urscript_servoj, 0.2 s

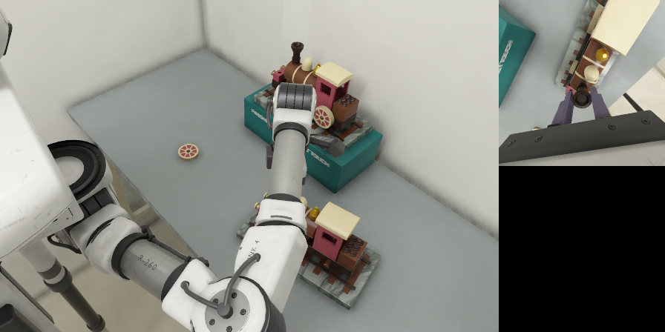R joints 80 102 -75 123 -72 96 79, 609 -109 173, 1 -1 -100, -55 -84 0, 31. Torso joints 605. Base. Camera 240 -483 813, 39 54 -74, 81 -59 0
servoj([1.3998, 1.7770, -1.3056, 2.1531, -1.2643, 1.6701, 1.3746])
rq_move(184)
set_torso([0.605])
set_base([0.000, 0.000, 0.0000])

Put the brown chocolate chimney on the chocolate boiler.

servoj([1.3990, 1.7745, -1.3133, 2.1561, -1.2702, 1.6668, 1.3761])
rq_move(152)
